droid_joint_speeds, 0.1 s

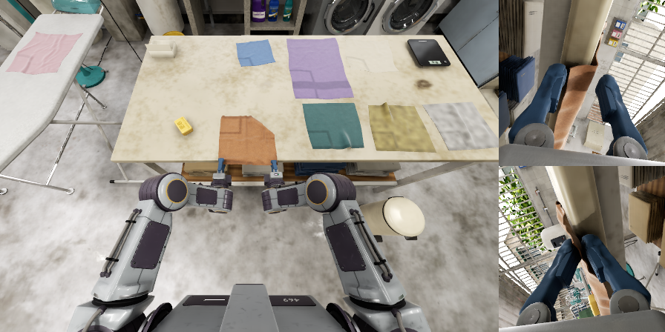R joints 89 -6 30 91 55 76 -64, 481 -103 821, 97 1 -25, -25 0 -97, 1. L joints 87 -3 31 91 55 81 -66, 480 118 819, 98 1 -21, 21 0 98, 30. Torso joints 462. Base. Head 0 69. Camera 216 0 1479, 36 0 -93, 0 -100 0

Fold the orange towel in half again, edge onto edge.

[0.00, 0.00, 0.00, 0.00, 0.00, 0.00, 0.00, 1.00, 0.00, 0.00, 0.00, 0.00, 0.00, 0.00, 0.00, 0.73, 0.000, 0.000, 0.000, 0.00, 0.00, 0.00]
